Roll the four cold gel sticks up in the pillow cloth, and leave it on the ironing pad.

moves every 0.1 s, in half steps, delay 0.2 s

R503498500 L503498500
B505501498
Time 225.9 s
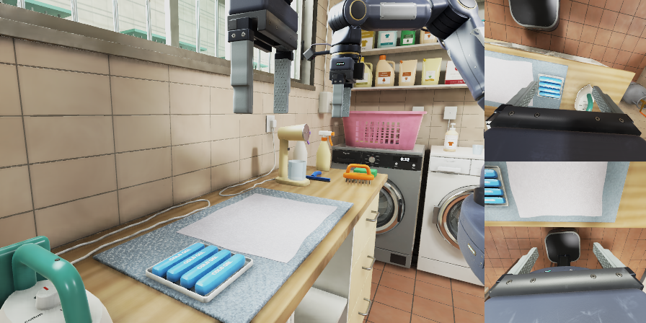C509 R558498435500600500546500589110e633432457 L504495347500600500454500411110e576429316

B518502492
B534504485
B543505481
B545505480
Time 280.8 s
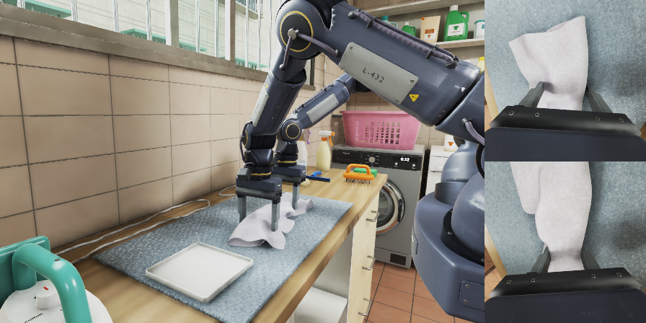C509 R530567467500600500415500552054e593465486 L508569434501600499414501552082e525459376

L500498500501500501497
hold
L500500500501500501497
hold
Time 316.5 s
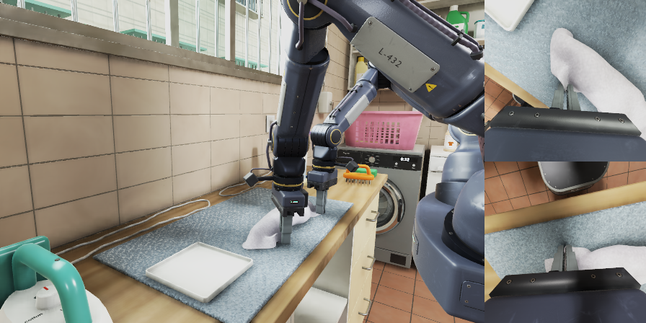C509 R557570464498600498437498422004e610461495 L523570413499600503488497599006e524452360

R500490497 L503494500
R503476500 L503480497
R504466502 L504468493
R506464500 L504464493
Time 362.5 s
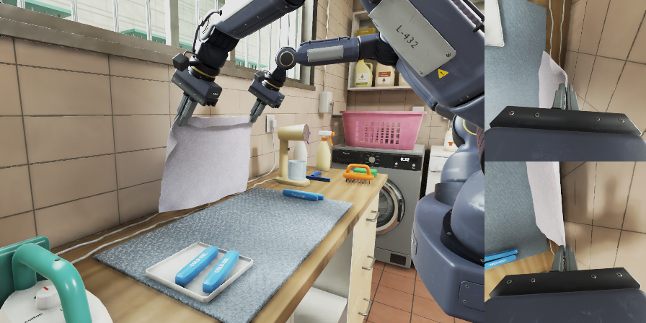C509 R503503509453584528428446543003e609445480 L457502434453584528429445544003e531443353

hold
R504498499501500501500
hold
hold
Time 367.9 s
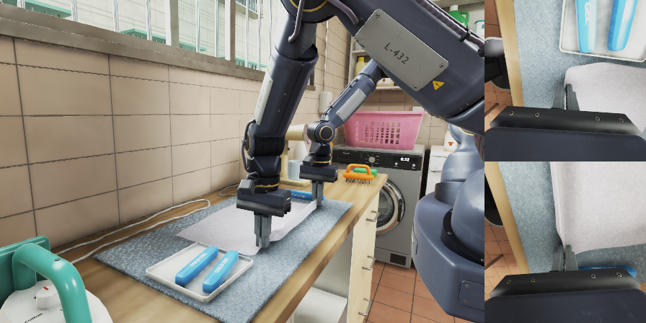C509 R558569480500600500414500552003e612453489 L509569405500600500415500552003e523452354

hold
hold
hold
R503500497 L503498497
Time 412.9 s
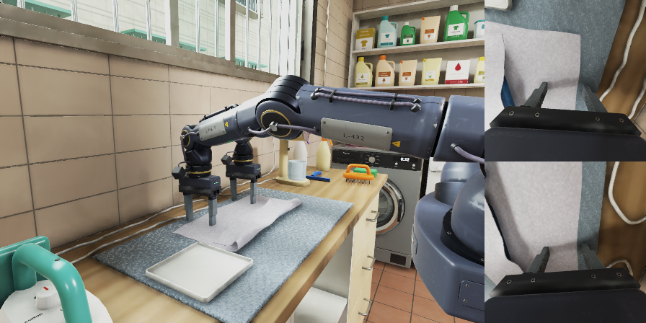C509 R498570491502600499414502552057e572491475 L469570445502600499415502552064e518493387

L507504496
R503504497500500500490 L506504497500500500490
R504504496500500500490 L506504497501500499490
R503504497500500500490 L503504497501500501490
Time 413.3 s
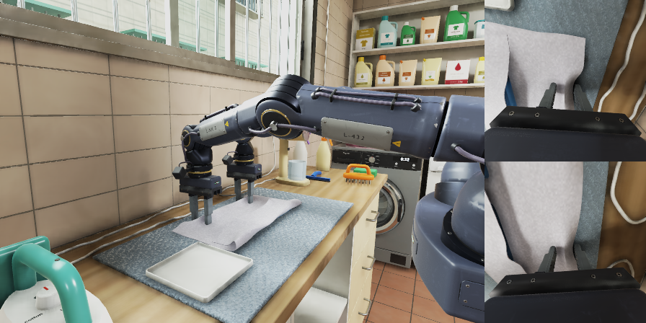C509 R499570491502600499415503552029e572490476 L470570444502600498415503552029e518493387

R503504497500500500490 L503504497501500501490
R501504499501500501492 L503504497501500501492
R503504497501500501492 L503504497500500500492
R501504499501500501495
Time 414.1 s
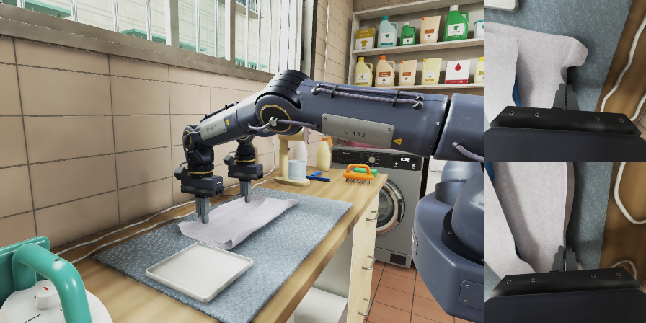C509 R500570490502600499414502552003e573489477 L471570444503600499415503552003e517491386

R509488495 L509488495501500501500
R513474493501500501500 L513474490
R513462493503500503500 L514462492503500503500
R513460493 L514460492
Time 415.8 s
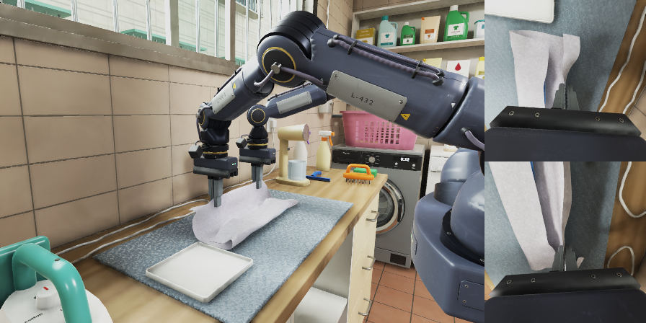C509 R511556484500600500414500552003e584469481 L482555437500600500415500552003e518469373

R553504469 L553504469
R550512472 L550514472
R548520472 L548520472
R548524472 L546524473
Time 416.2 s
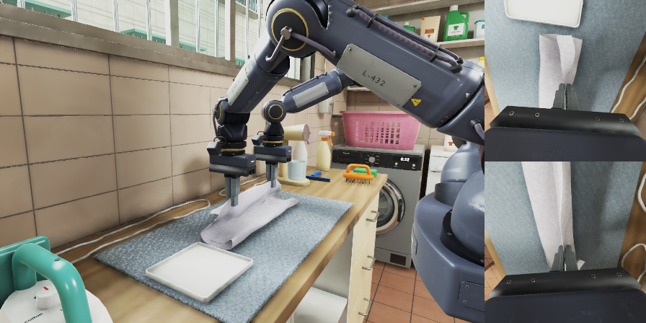C509 R522554477500600500414500552003e592460482 L493554430500600500415500552003e521459366

R545526474 L545524474
R540524479 L540524476
R536520480 L536520480
R533522480 L532520481
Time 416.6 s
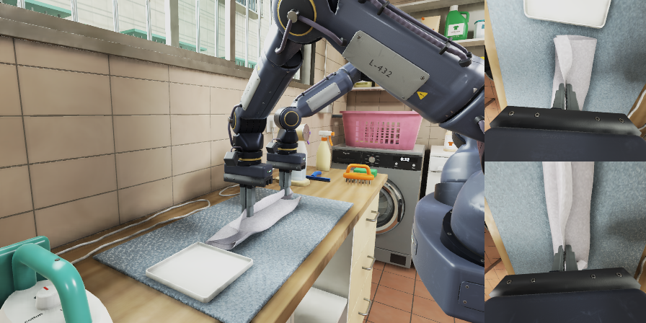C509 R531559471500600500414500552003e596457482 L502559425500600500415500552003e522456363

R529522484 L529522484
R524524485 L524524485
R522524488 L522526488
R517524489500500500519 L519524491500500500519
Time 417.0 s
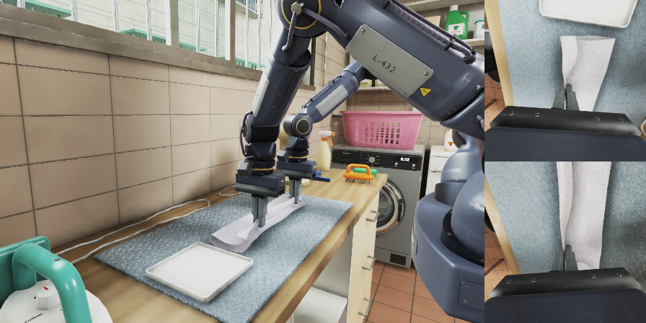C509 R538564467500600500414500552003e597456482 L509564421500600500415500552003e523454362

R516524493 L514522489
hold
R509522497
hold
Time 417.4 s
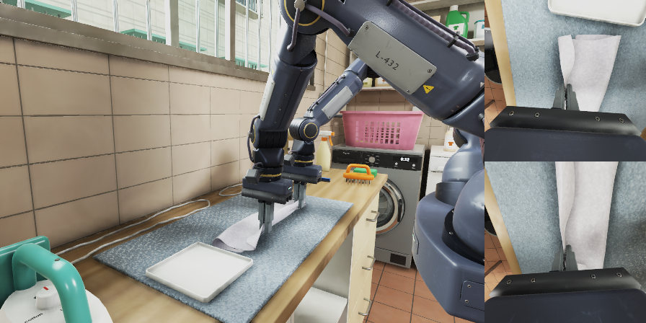C509 R541566465497600501415497552003e597455482 L512566419498600502415497552003e524453363

L500514494
R503498497 L503500497
R514500492 L514498492
R526500484 L529498484
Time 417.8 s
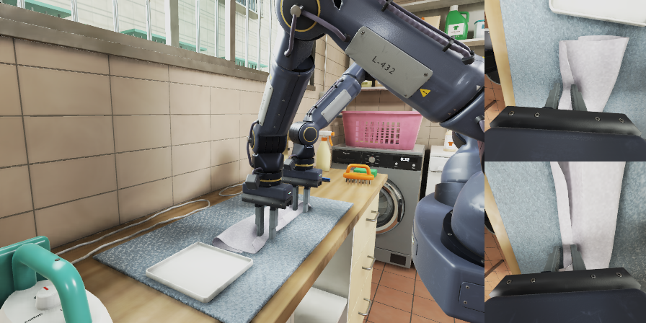C509 R542569465500600500415500552021e596456482 L512569418500600501415500552021e523455363

R533492480 L536494480
R536486480 L535488478
R535480481 L532480481
R527472482 L529472484
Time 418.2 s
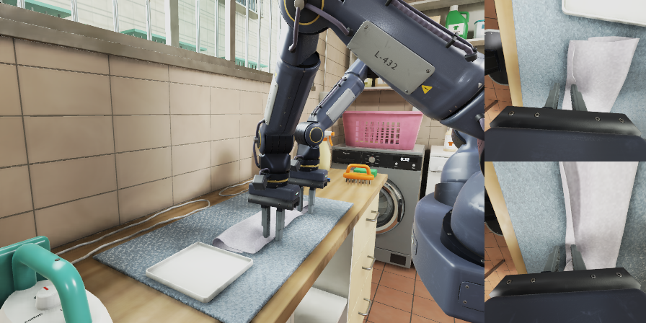C509 R546569462500600500415500552022e598454481 L517569416500600500415500552022e525452363

R520458486 L523458489
R509448492500500500524 L511448498500500500524
R473456503 L482456522
R436474517500500500540 L453472547499500499540
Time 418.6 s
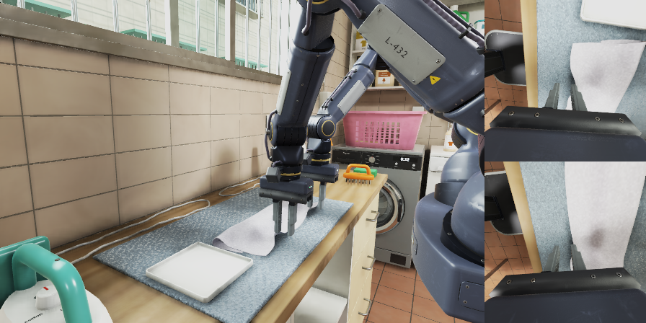C509 R552563459500600500415500552022e603448479 L522563412500600500414500552022e529447359

R410486521500500500540e456538509 L434486565499500499540
R404492524500500500540 L433494569500500500540
R419496522500500500540 L442496561501500501540
R433496516500500500537 L452496551501500501537
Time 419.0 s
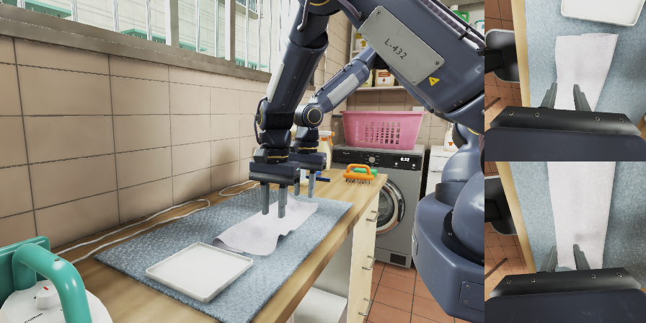C509 R540556462500600500415500552039e600450479 L514556421500600500414500552039e527449361

R462496509 L472496529
R489498502501500501500
hold
hold
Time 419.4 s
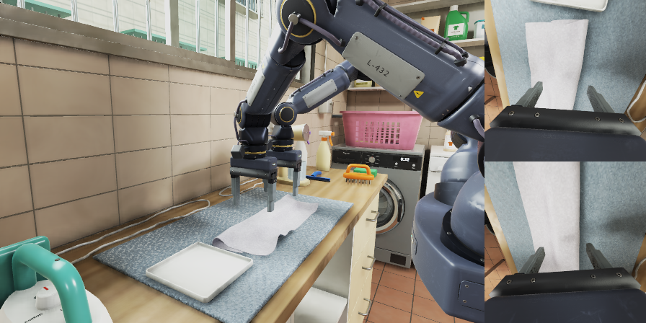C509 R526555466500600499415501552090e592457479 L504555432501600500414500552090e524455368

hold
hold
R504522499 L504522499
R506544497 L506544497
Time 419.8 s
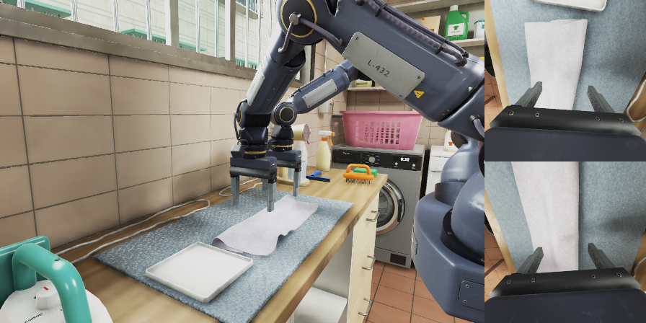C509 R526555466500600500415500552090e592457479 L504555432500600500414500552090e524455368

R506548497 L504550496
R503538497 L503540497e486526508
R503532497 L504532499
R501530499500500500462 L501528499500500500462
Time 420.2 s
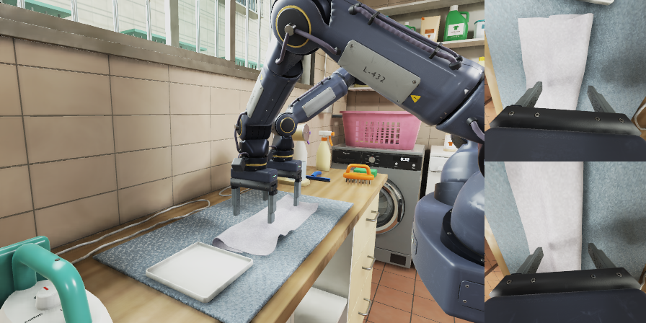C509 R526564465500600500415500552090e590460480 L505564432500600500414500552090e523458370

R501518499 L501520499
R500506500
R501500499 L501500499
hold
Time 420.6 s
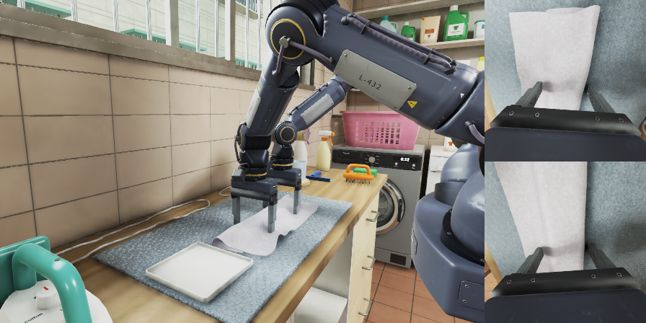C509 R526569465500600500415500552088e588463480 L505569432500600500414500552090e521462371

hold
hold
hold
hold
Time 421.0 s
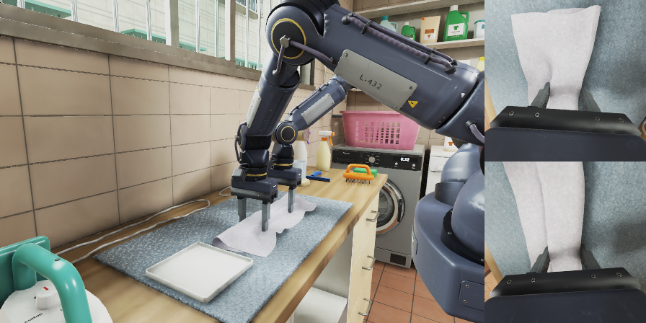C509 R527569465500600499415501552054e588463480 L505569432500600500415500552055e521462371

hold
hold
R499486501 L499486499
R496470504 L496472501
R491464505 L491464505
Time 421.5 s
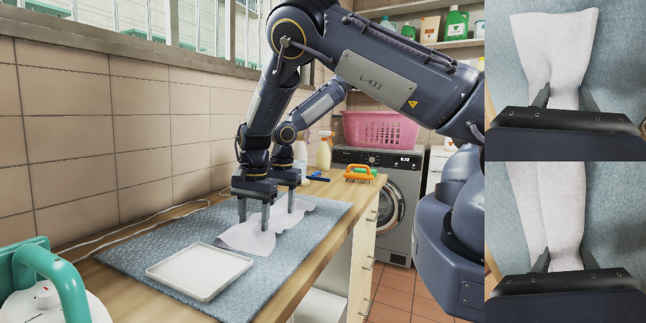C509 R526569465500600500415500552054e588463480 L505569432500600500414500552053e521462371

R486466508 L487466507
R478468512 L480468511
R474468513 L476468515
R473468515 L474468516
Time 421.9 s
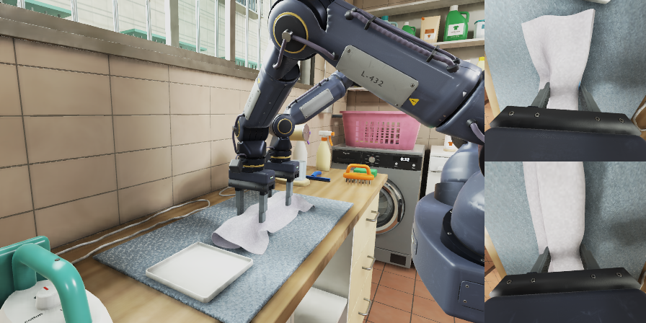C509 R524563467500600500415500552054e589461480 L503563433500600500414500552053e522460370

R471470516 L474470516
R471470516 L473472515
R471470516 L473472515
R471472516 L473470515
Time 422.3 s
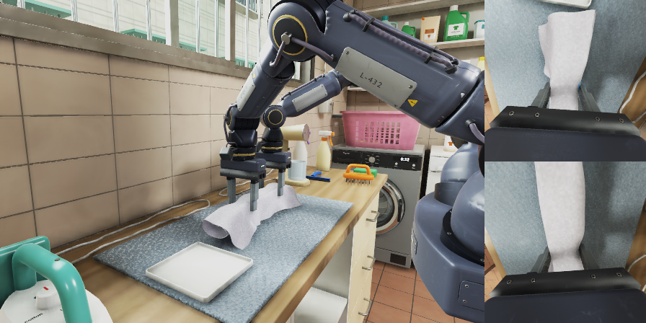C509 R518556470500600500415500552054e588462479 L497556436500600500414500552053e522461371

R474474516 L476472515
R484484509 L487484510
R497492503 L497494503
hold
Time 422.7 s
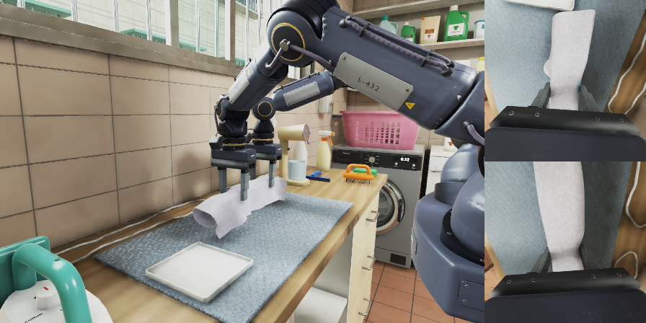C509 R512551474500600500414500552054e585464478 L491551440500600500414500552053e522463373

hold
hold
hold
hold
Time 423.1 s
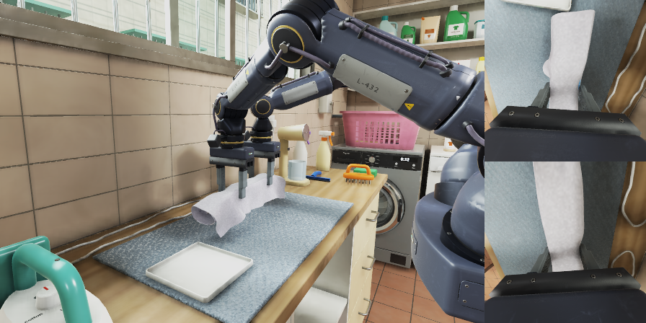C509 R511550474500600500414500552054e585464478 L491550440500600500414500552053e522463374

hold
hold
hold
R512514492 L513512493
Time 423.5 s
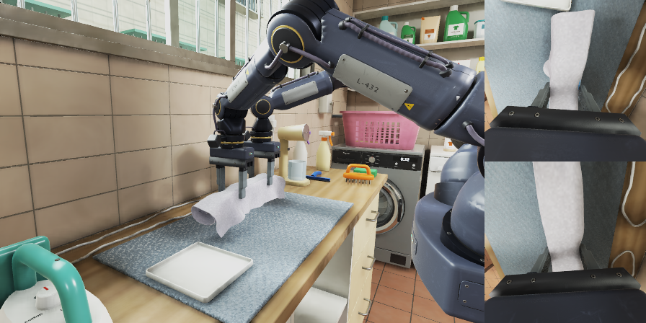C509 R511550475500600500414500552054e585464478 L491550440500600500414500552053e522463374

R523528487 L524528485
R530532482 L529534481
R530528482e507502510 L530530482
R530528482 L530528482
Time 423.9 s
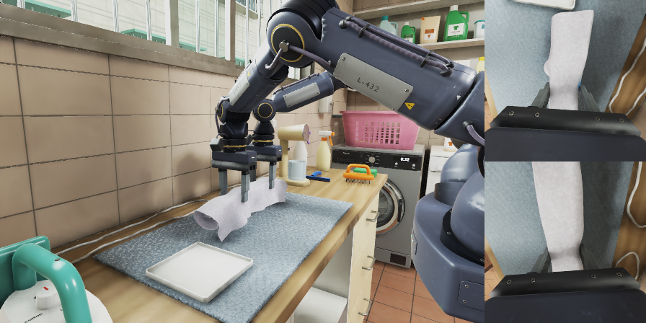C509 R514554473500600500414500552054e586463478 L493554439500600500414500552053e521463373

R530526482 L530526482
R530526482 L530524482
R529524484 L529522484
R524522485 L524522485
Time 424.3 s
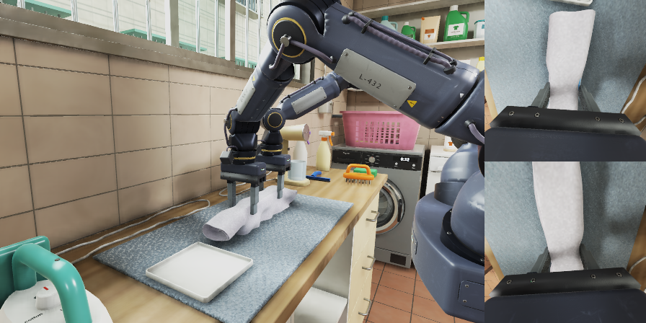C509 R520560469500600500415500552054e587463480 L499560435500600500414500552053e522461371

R522520488 L522520488
R520518489 L520518486
R520518489500500500526 L519518488500500500527
R514514492 L512514492
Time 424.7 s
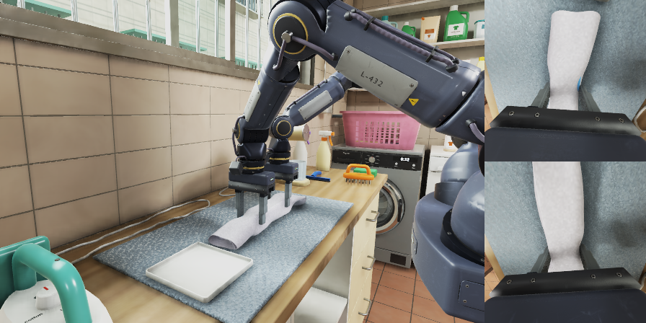C509 R525565466500600500415500552054e588462480 L504565432500600500414500552053e522461371

R507510496 L509512495
hold
hold
hold
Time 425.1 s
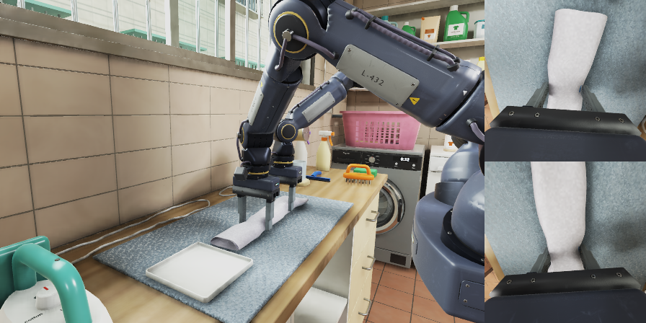C509 R527567465500600500415500552054e588462480 L506568431500600500414500552072e522461371

hold
hold
hold
hold
R501476499 L501476499
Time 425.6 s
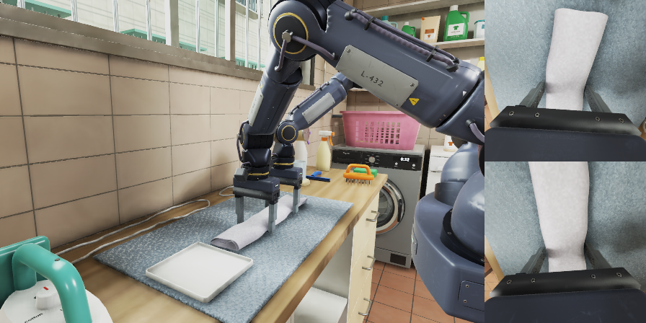C509 R527568465500600500415500552080e588462480 L506568431500600500414500552080e522461371

R501452499 L501452499
R504440502 L500438494
R510442507 L499440487
R521438519 L495438472
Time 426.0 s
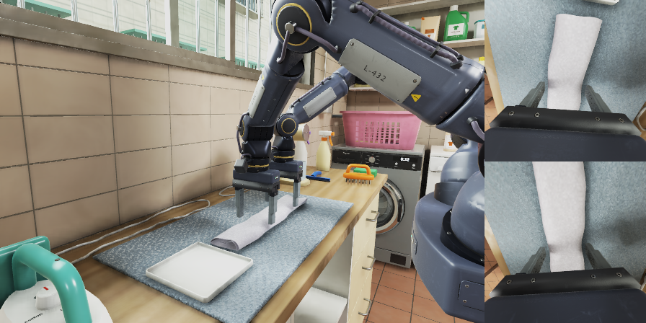C509 R527562465500600500415500552080e590460480 L506562431500600501414500552080e523458369

R533436529 L491438456
R543434537 L486434444
R547438541 L488438440
R541446538 L487446446
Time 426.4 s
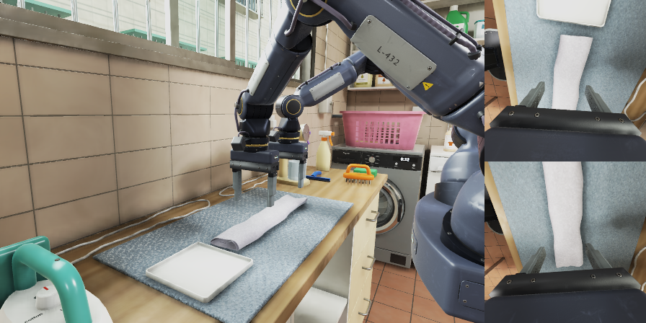C509 R532548470500600500415500552080e598452480 L504548424500600501414500552080e526450361

R533458529 L491458456
R519476518 L495476474
hold
hold
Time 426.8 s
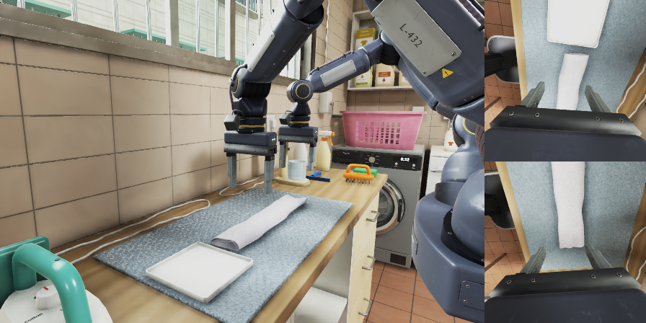C509 R540538477500600500415500552080e610445481 L501538414500600501414500552080e530443350

hold
L501498499
hold
hold
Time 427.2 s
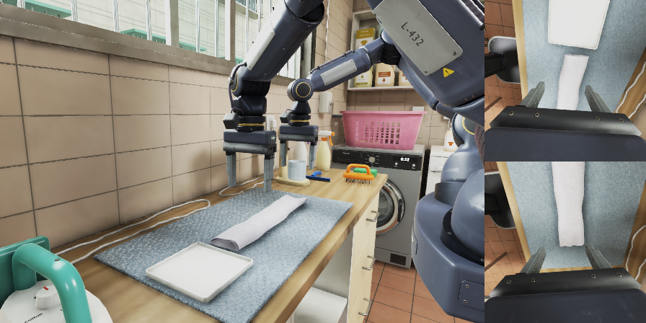C509 R540538477500600500415500552080e611445481 L501538413500600500414500552080e530443350

hold
hold
hold
hold
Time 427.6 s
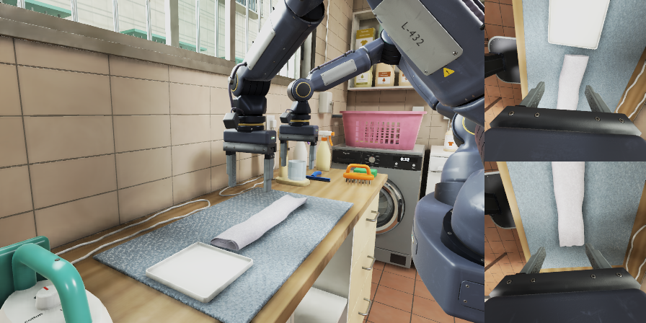C509 R540538477500600500415500552080e611445481 L501538413500600500414500552080e530443350

hold
hold
hold
hold
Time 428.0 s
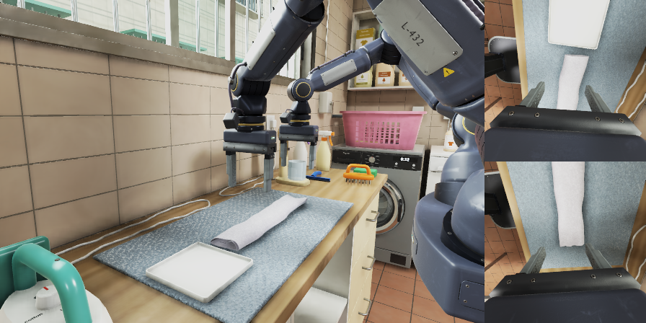C509 R540538477500600500415500552080e611445481 L501538413500600500414500552080e530443350

done
